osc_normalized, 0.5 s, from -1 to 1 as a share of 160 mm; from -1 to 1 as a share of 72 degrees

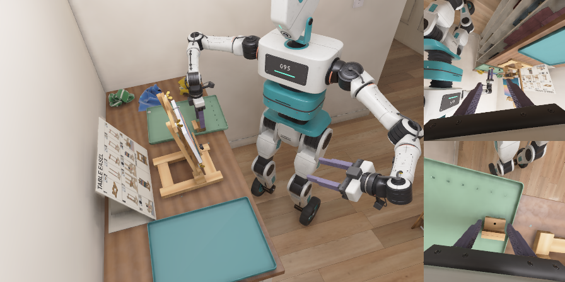R 353 -351 48, -1 0 -100, 53 85 0, 72. L 465 329 236, -10 -92 -38, 98 -1 -22, 70. Base. Camera 1165 546 1042, -51 -52 -69, -65 75 -9

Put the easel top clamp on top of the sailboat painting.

[-0.004, 0.000, -0.134, 0.000, 0.000, 0.000, -0.13, 0.000, 0.000, 0.000, 0.000, 0.000, 0.000, -0.09, 0.000, 0.000, 0.000]
